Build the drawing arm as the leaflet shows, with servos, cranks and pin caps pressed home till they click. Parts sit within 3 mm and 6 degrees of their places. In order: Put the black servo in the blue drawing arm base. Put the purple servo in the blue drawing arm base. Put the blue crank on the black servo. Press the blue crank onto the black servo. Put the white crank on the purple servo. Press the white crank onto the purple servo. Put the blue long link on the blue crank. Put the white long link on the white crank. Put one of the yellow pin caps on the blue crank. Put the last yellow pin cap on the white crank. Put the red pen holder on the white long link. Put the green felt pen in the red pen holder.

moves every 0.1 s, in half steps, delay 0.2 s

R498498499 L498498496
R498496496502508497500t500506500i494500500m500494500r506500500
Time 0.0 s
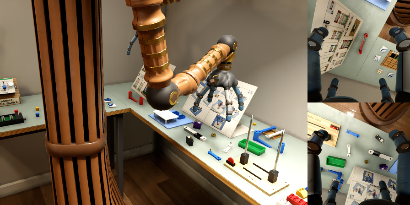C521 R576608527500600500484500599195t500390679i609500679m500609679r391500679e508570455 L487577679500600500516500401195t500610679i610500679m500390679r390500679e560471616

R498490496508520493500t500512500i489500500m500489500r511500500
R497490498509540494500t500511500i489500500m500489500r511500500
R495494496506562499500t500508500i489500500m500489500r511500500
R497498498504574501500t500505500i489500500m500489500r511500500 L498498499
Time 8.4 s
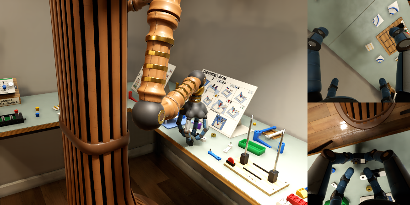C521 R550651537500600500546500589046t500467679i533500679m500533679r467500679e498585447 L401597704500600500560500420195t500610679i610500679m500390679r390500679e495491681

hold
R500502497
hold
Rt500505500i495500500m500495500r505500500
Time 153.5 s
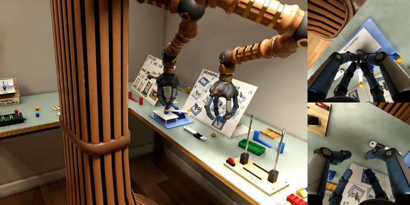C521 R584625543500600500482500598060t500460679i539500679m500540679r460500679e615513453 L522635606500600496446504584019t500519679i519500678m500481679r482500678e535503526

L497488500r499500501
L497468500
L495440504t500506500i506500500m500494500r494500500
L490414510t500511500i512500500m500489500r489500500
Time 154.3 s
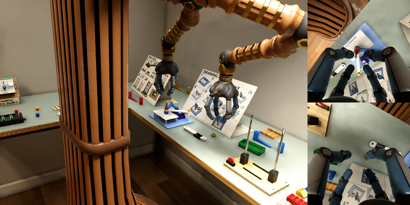C521 R584625543500600500482500598060t500460679i539500679m500540679r460500679e615513453 L516616613500600497446502584054t500538679i536500678m500464679r464500679e538494529

L433500585t500517500i518500500m500482500r482500500
L448500561t500511500
L465500536
L485498513
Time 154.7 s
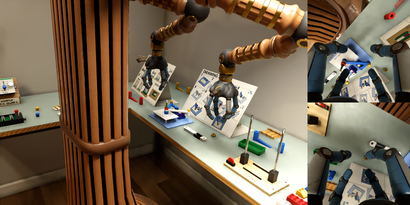C521 R584625543500600500482500598060t500460679i539500679m500540679r460500679e615513453 L503616632500600499446501584096t500558679i557500678m500443679r443500679e543507545

hold
L497500500
hold
hold
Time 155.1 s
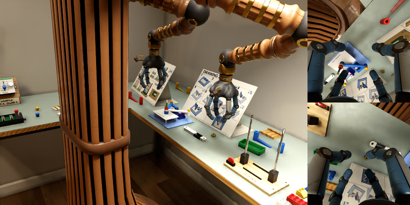C521 R584625543500600500482500598060t500460679i539500679m500540679r460500679e615513453 L501616633500600500446500584099t500560679i559500678m500440679r441500679e544508547

hold
L498500503
hold
L497500500
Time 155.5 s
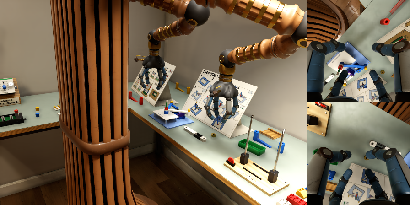C521 R584625543500600500482500598060t500460679i539500679m500540679r460500679e615513453 L501616634500600500446500584099t500560679i559500678m500440679r440500679e544508547

hold
hold
hold
L497500500
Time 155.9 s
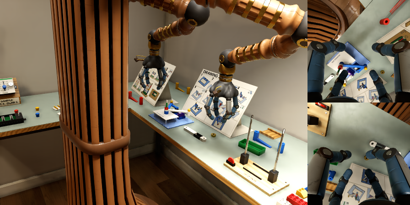C521 R584625543500600500482500598060t500460679i539500679m500540679r460500679e615513453 L501616634500600500446500584099t500560679i559500678m500440679r440500679e544508547

hold
hold
hold
hold
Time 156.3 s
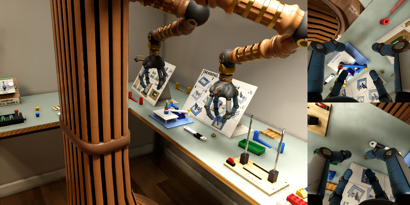C521 R584625543500600500482500598060t500460679i539500679m500540679r460500679e615513453 L501616634500600500446500584099t500560679i559500678m500440679r440500679e544508547

done
